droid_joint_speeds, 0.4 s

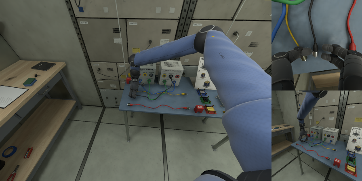R joints 96 23 -121 87 -61 5 4, 837 -121 22, 2 2 -100, -86 51 -1, 28, tips 0 -26 158, 15 24 160, -15 25 160. Torso joints 756. Base. Camera 136 -21 760, 71 -11 -70, -16 -99 0

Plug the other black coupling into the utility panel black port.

[-0.03, 0.00, 0.00, 0.04, 0.01, -0.05, 0.01, 0.81, 0.000, 0.000, 0.000, 0.000, 0.000, 0.000, 0.000, 0.000, 0.000, 0.000, 0.000, 0.000, 0.000]
